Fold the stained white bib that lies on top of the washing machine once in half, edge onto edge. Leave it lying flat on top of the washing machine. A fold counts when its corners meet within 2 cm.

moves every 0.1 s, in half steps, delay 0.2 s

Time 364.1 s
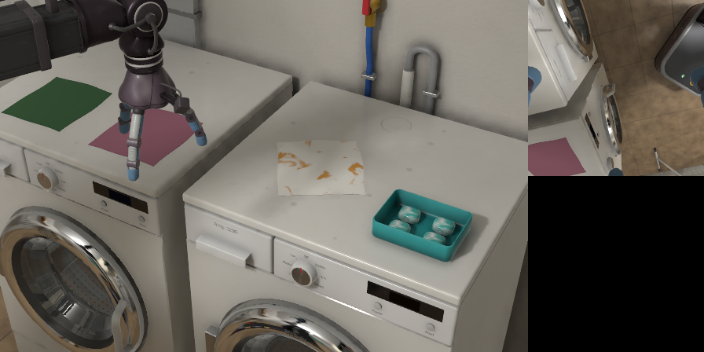C536 R450692539500600500403500476142t500418647i571541647m429541647e428631525

hold
R506500506500508500500t500506500i495497500m505497500
R511500516500522500500t500512500i490494500m510494500
R521500530500540500500t500511500i490494500m510494500
R529500540500556500500t500509499i491495499m509495499
R536500547500568500500t500506500i491495500m509495500
R539500554500574500500t500505500i490495500m510495500
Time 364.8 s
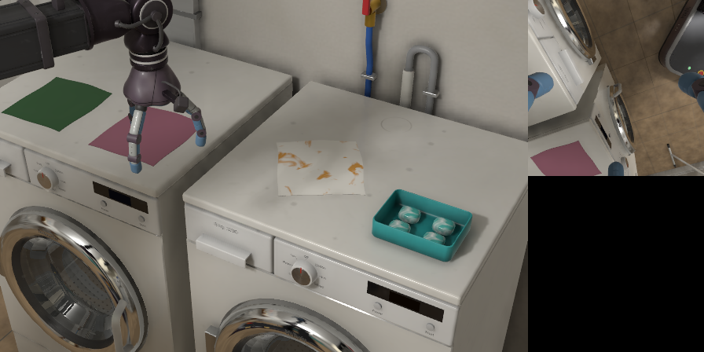C536 R452692542500600500400500492124t500430647i560535647m440535647e430631528

R541500558500578500500t500506500i490494500m510494500
R543500559500580500500t500507500i490494500m510494500
R543500559500582500500t500508500i490494500m510494500
R543500559501582498500t500508500i490494500m510494500
R543500559501580498500t500508500i490494500m510494500
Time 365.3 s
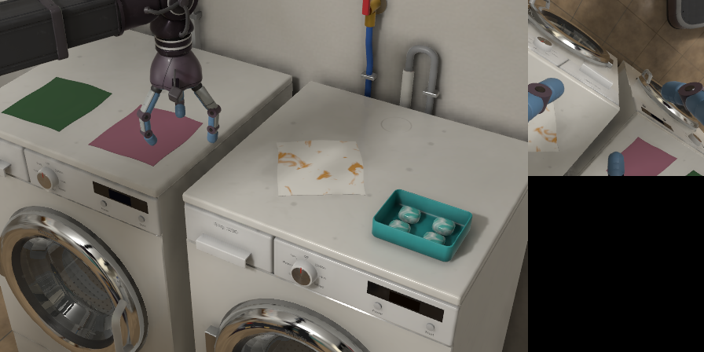C536 R461692554500600499412500548095t500440647i546527647m454527647e439631539

R541500558501580498500t500508500i496497500m504497500
R541500558500580500500t500508500i496497500m505497500
R541500558500582500500t500511500i497498500
R544500557500582500500t500503500i494497499m506497499
R543500559502582501500t500512498i482490495m517490495
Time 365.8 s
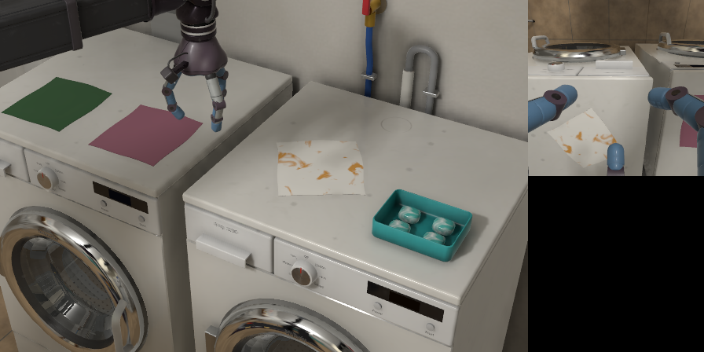C536 R470692567500600499457501590071t500453647i536520647m464520647e449631551

R543500559502580501500t500504500i500501500m500501500
R541500558500580500500t500508499i495498499m505498499
R541500558501580498500t500499501i509505502m492505502
R541500558501582498500m494503501
R543500559501582498500i506503501
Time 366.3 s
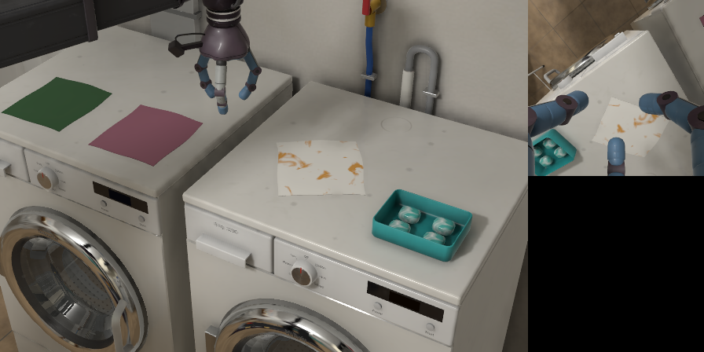C536 R480692580500600500518501598051t500464646i528516645m472516645e459631564

R544500557500582500500
R543500559500580500500t500499500
R541500558500580500500
R541500558500580500500
R541500558500580500500
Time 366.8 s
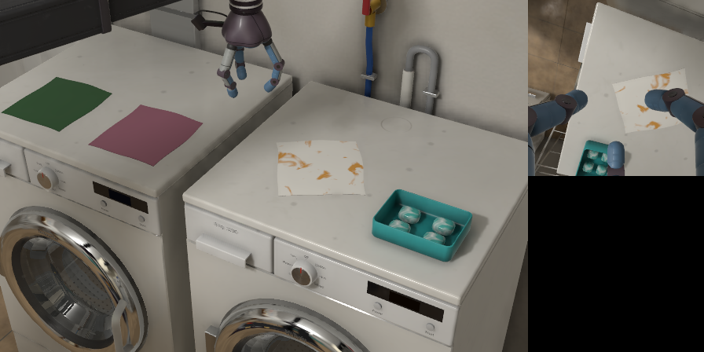C536 R490692593500600500572500569062t500461647i534519646m466519646e469631576

R541500555500576500500
R537500550501570498500
R529500540501558498500
R521500530501544498500
R516500520500530500500
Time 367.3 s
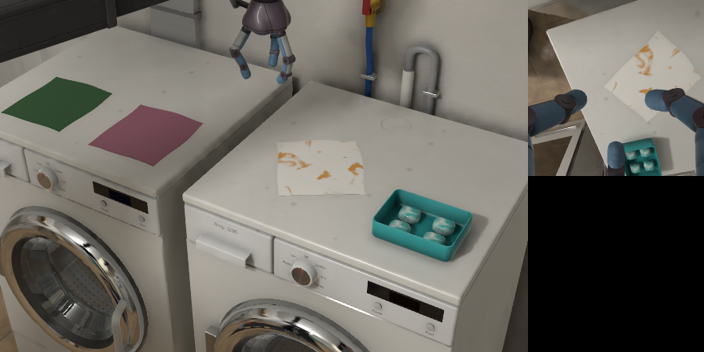C536 R498692605500600500598500517062t500461647i534519646m466519646e479631589

hold
hold
hold
hold
R499504502
R499514502e500514500
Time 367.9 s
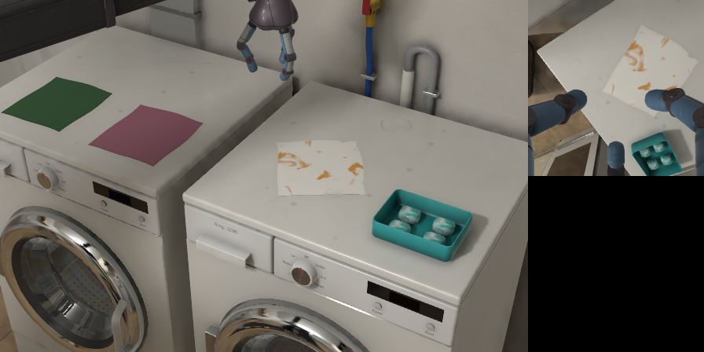C536 R501692609500600500600500500062t500461647i534519646m466519646e482631593

R499528502e500528500
R500542500e501542498
R500552500e501550498
R500562500e501554498
R500568500e501554498
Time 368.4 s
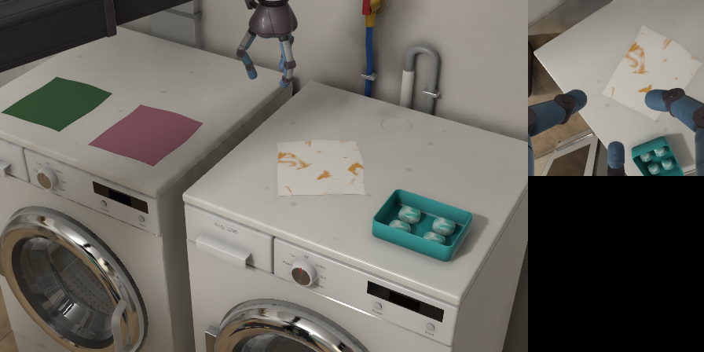C536 R501698609500600500600500500062t500461647i534519646m466520646e482635593

R500566500e501554498
R500568500e501554498
R500566500e501554498
R500566500e501554498
R500568500e501554498
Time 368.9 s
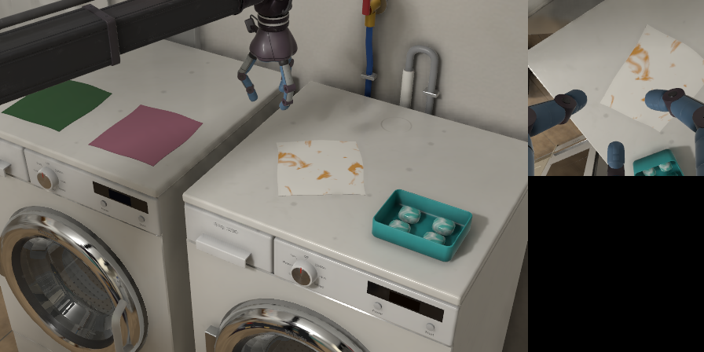C536 R501710609500600500600500500062t500461647i534519646m466520646e482647593

R500568500e501554498
R500566500e499554497
R500566500e499554497
R500568500e499554497
R500566500e498554499
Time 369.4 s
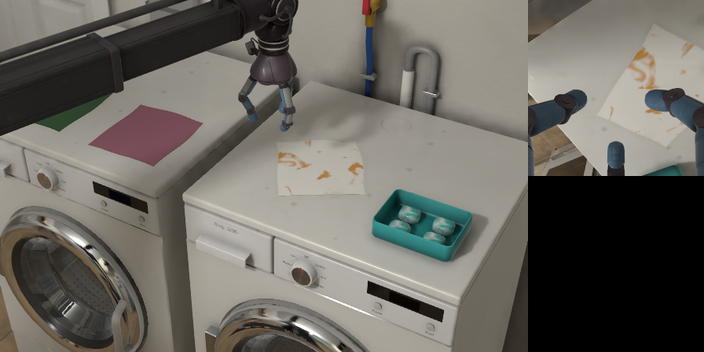C536 R501723609500600500600500500062t500461647i534519646m466520646e482660593

R500566500e498554499
R500566500e498554499
R500564500e498554499
R500558500e498554499
R500548500e498548499
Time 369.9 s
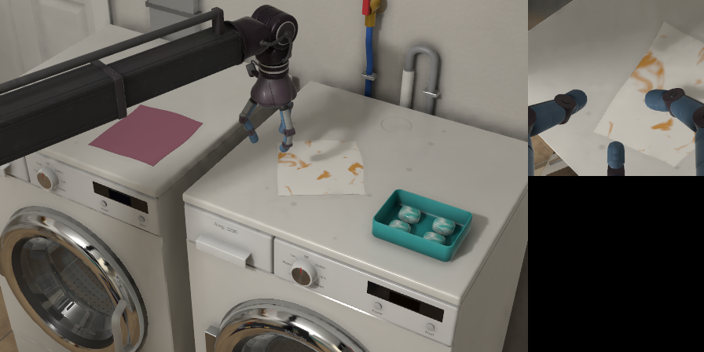C536 R501735609500600500600500500062t500461647i534519646m466520646e482672593

R500532500e498534499
hold
hold
R497500501
hold
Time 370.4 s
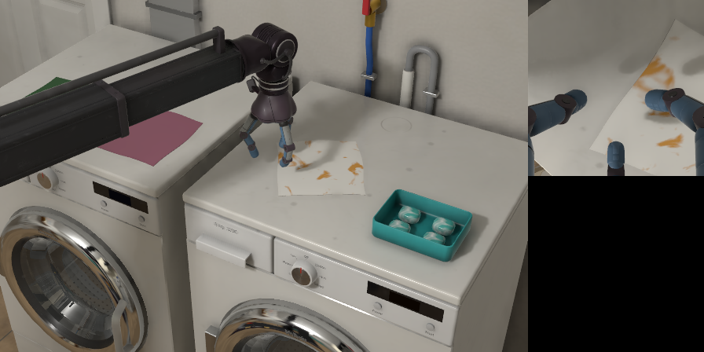C536 R501743609500600500600500500062t500461647i534519646m466520646e482682593

hold
R500500500
hold
R502500504502502501500
R503500507
R503500507
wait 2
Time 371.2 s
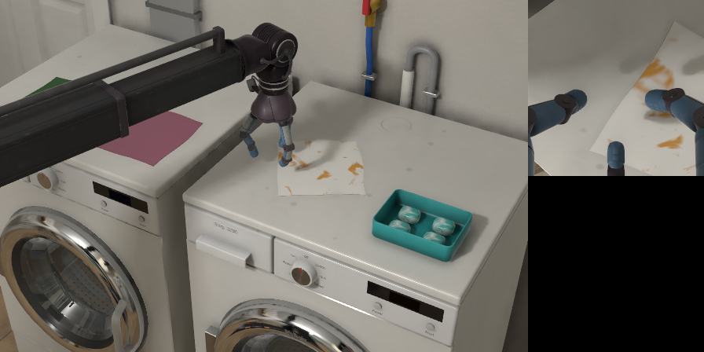C536 R501743609500600500600500500062t500461647i534519646m466520646e482682593

hold
R500504500
R500518500e499518502
R500536500e499536502
R500548500e497548501
R500548500e499548502
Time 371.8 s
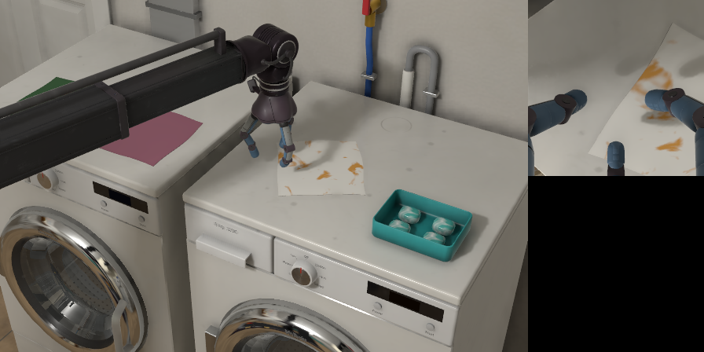C536 R501745610500600500600500499062t500461647i534519646m466520646e482682593

R500534500e499534502
hold
R499506502500500500500
hold
Ri499500501m499499502
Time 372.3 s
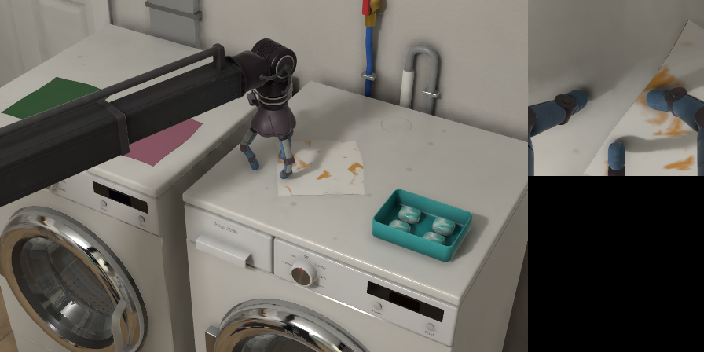C536 R501752609501600500600499499062t500461646i535520646m467520645e482691593

hold
Ri498499501
R501504503i498499502
R501502503m499499503
R501500503t500499501
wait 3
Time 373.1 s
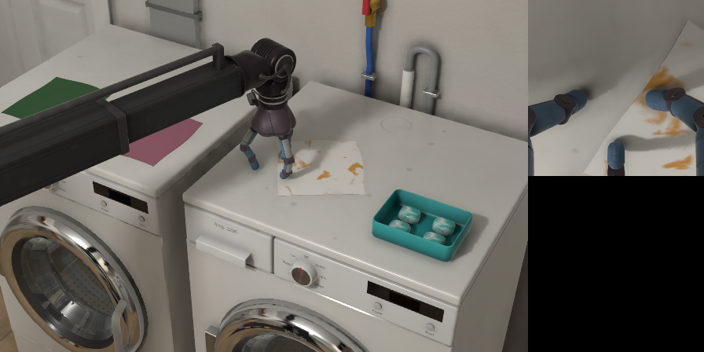C536 R501751610501600500600499500062t500461647i534519647m466519646e482690593

Rt500503499i497499500m501498501
Rt500509499i493496500m507496500
Rt500513500i489494500m511494500
Rt500512500i489494500m511494500
Rt500512500i489494500m511494500
Rt500506500i490494500m510494500
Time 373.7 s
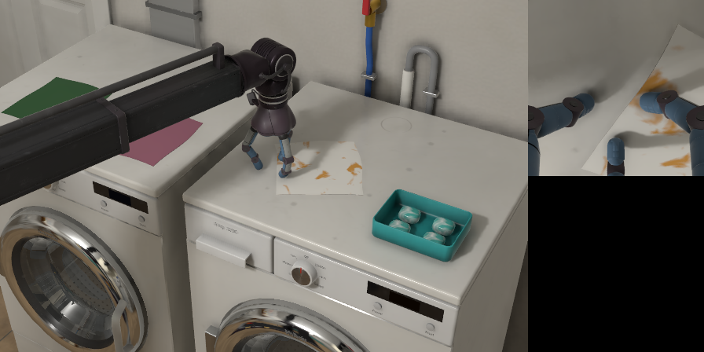C536 R501751610501600500600499499046t500471647i527516647m472516647e482690594

Rt500505500i496497500m504498500
Rt500504500i496498500m504498500
Rt500502499i499499500m501499500
Rt500507497i492495497m508495497
Rt500513494i485491492m515491492
Rt500514494i483490491m517491491
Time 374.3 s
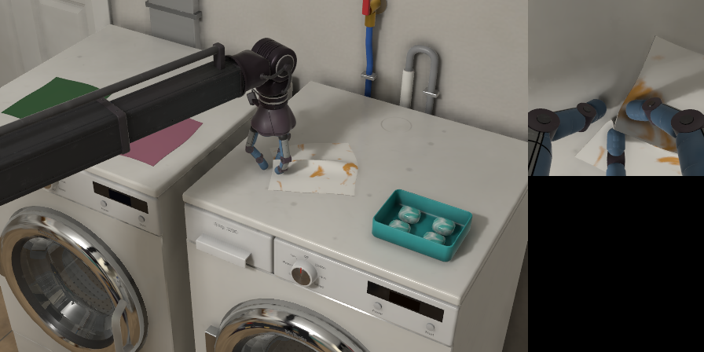C536 R501752610500600500600500499022t500481647i516510646m483510646e482690593

Rt500495503i505503504m495503504
Rt500492504i509506505m492505505
Rt500490504i510507505m492505505
Rt500497501i505504502m495503502
Ri504503502m496502502
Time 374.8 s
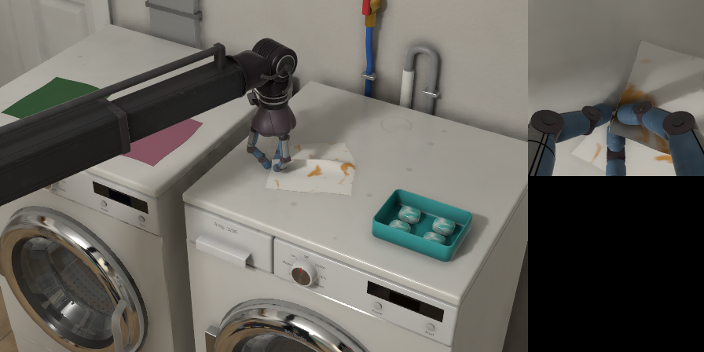C536 R501752610500600500600500499012t500485646i511506645m488507645e482690593

hold
Rt500494500i495497501m504497501
Ri490494498m510494498
Rt500496500i490494497m510494497
Ri492495497m508495497
hold
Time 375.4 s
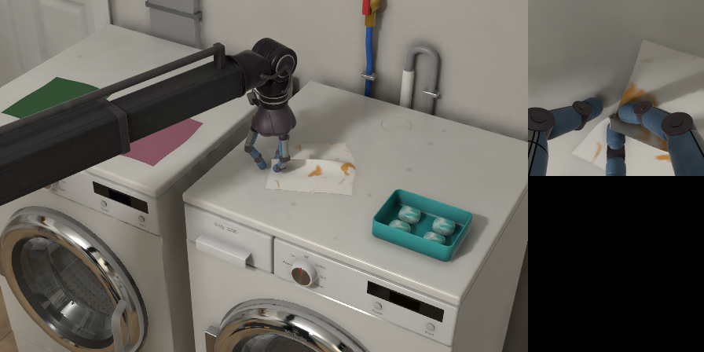C536 R501752610500600500600500499013t500477647i509505646m491505646e482690593

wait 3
Rt500501500
hold
hold
R500498500t500501500
R500492500e500492500
R500480500e500480500
R500466500t500499500i494499497e500466500
R500452500e502456501
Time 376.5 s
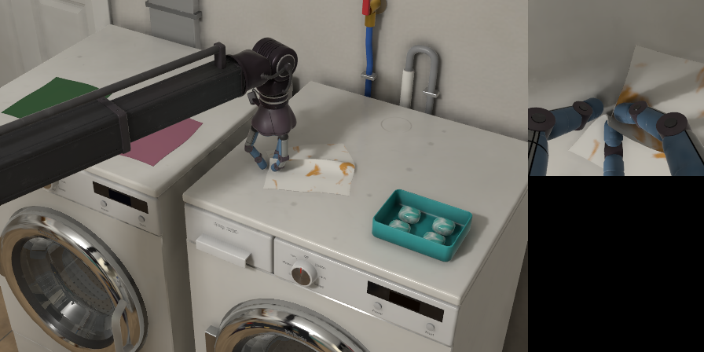C536 R501751610500600500600500499010t500478646i508502646m492502646e482690593

R500440500e502448501
R500432500e502446501
R500432500e500446500
R500430500e502446501
R500432500e500446500
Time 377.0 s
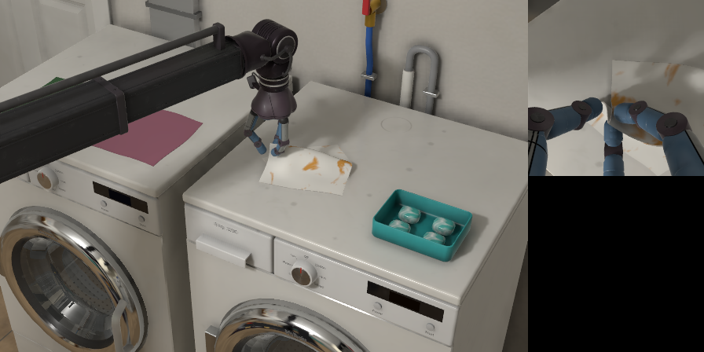C536 R501740610500600500600500499011t500477647i508502645m492502646e482680593

R500434500e500446500
R500432500e500446500
R500432500e500446500
R500432500e500446500
R500430500e500446500
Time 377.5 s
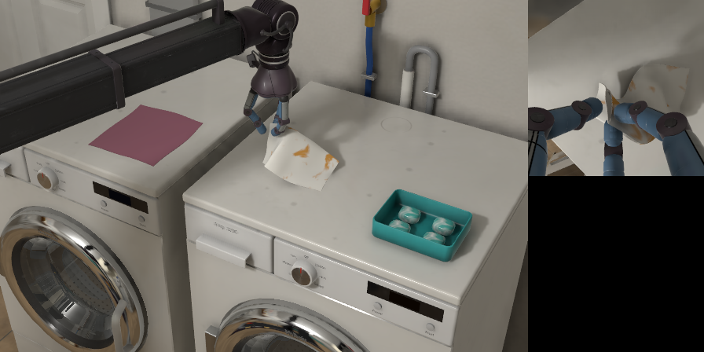C536 R501728610500600500600500499011t500477646i508502645m492502646e482668593

R500432500e500446500
R500432500e500446500
R500432500e500446500
R500434500e500446500
R500440500e500446500
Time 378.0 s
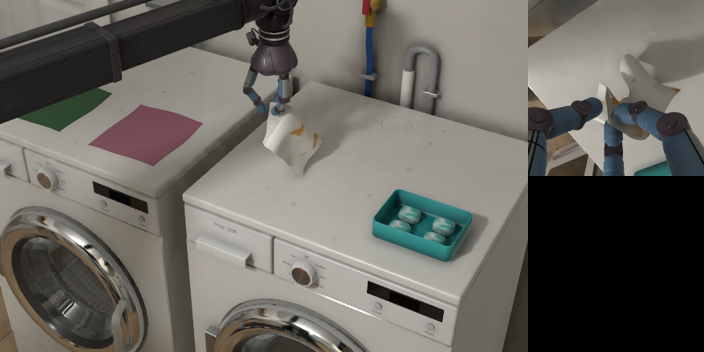C536 R501715610500600500600500499011t500477646i508502645m492502646e482655593

R500452500e500452500
R500468500e500470500
hold
hold
hold
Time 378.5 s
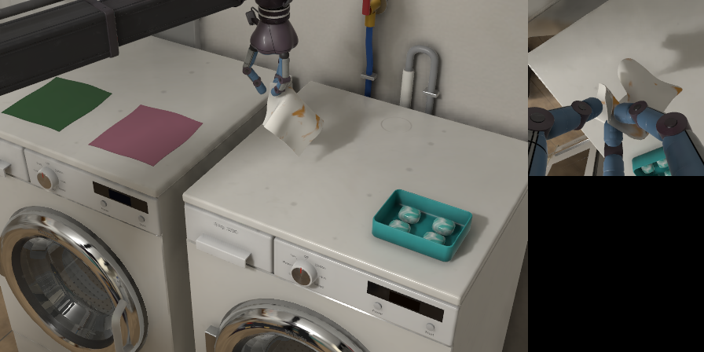C536 R501705610500600500600500499011t500477646i508502645m492502646e482644593

hold
hold
hold
hold
hold
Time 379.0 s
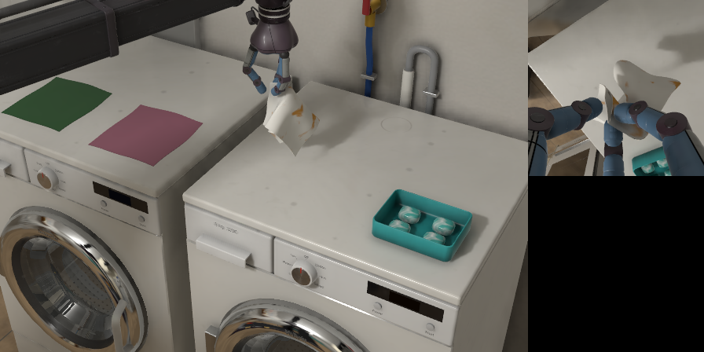C536 R501705610500600500600500499011t500477646i508502645m492502646e482644593

hold
hold
hold
hold
hold
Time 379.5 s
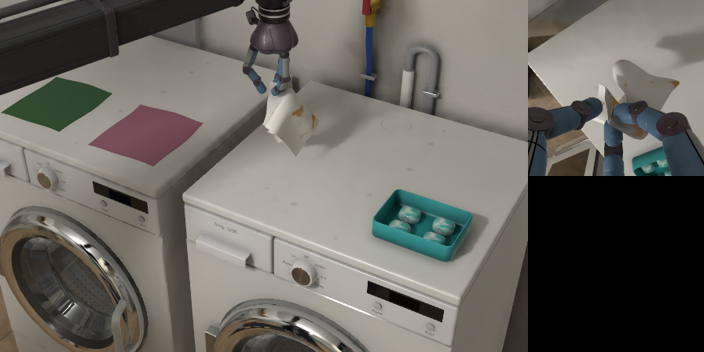C536 R501705610500600500600500499011t500477646i508502645m492502646e482644593

hold
hold
hold
hold
hold
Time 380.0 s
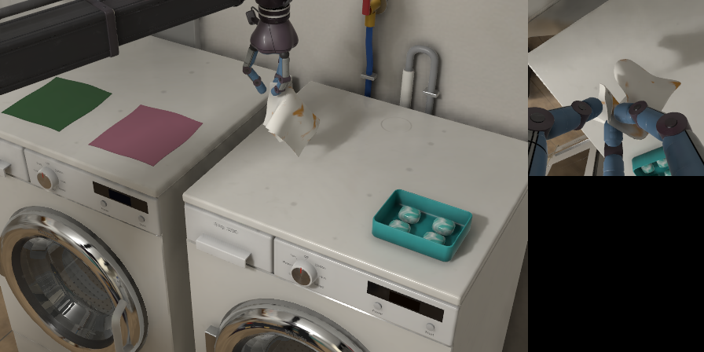C536 R501705610500600500600500499011t500477646i508502645m492502646e482644593

hold
hold
hold
hold
R498500496500492500500
R495500492500482500500
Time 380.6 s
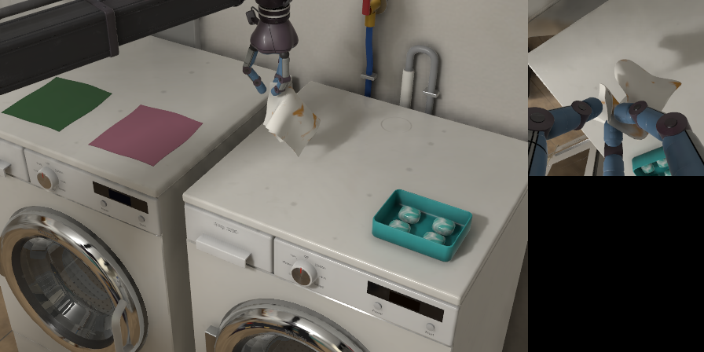C536 R501705610500600500600500499011t500477646i508502645m492502646e482644593

R492500483500468500500
R489500476499460502500
R489500469498450503500
R487500465498446506500
R486500462497442508500m506500497
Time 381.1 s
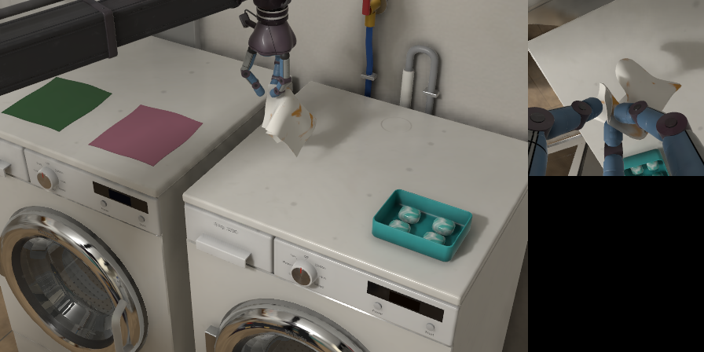C536 R500705607500600500599500515011t500477646i508502645m492502646e481644591

R484500459496442509500
R482498458493440510500
R480498456490442512500
R480496454487442513500
R480494454486442515500
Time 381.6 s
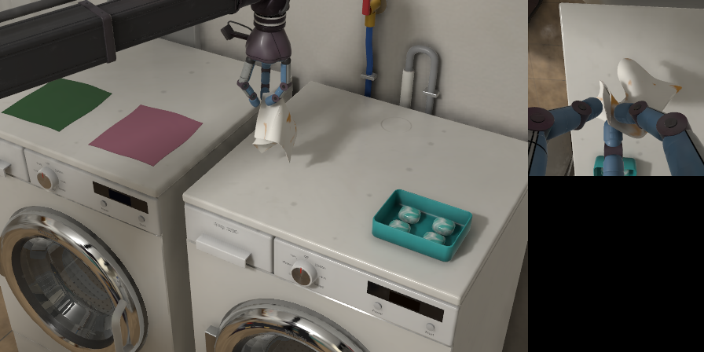C536 R497705599495600497583506556011t500477646i508502645m492502645e481644585

R479492451484440514500
R479490451481440511500
R478490450477440509500
R478486450476442508500
R476484449474442507500
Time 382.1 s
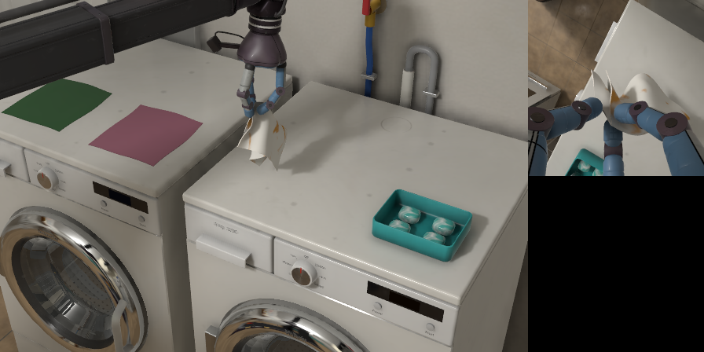C536 R492704588490598482549521585011t500477646i508502645m492502645e479644583

R476482449475442503500
R475480450473442497500
R475478450473442494500
R475476450473442490500
R475476450475442486500
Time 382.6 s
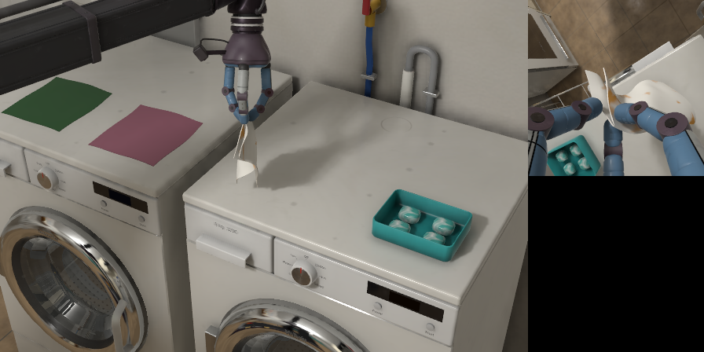C536 R487700576499592461507539592011t500477646i508502645m492501645e469644583

R475474450480444483500
R474472452484444480500
R475474453488444478500
R477474454491444477500
R479476458494444480500
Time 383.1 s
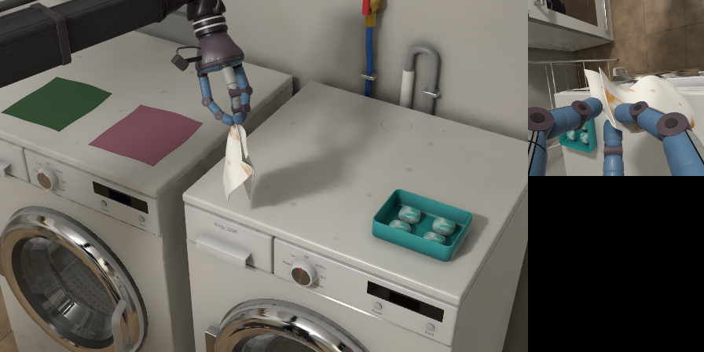C536 R483695564529583452473555579011t500477646i508502645m492501645e447644577

R480478461495444482500
R482480465497448486500
R485484469498456489500
R489488476500466493500
R494492484500476496500
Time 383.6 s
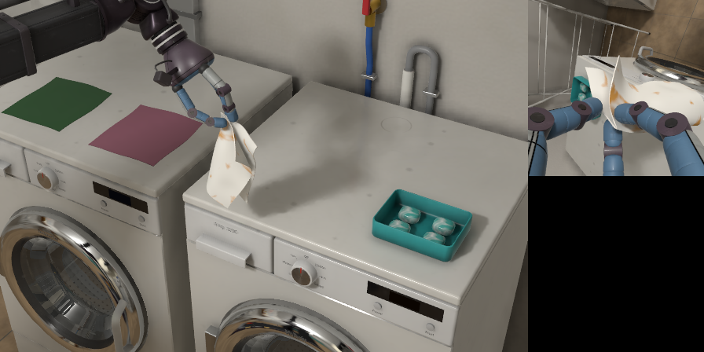C536 R479689555558574467452565559011t500477646i508502645m492501645e425644558

hold
hold
hold
hold
hold
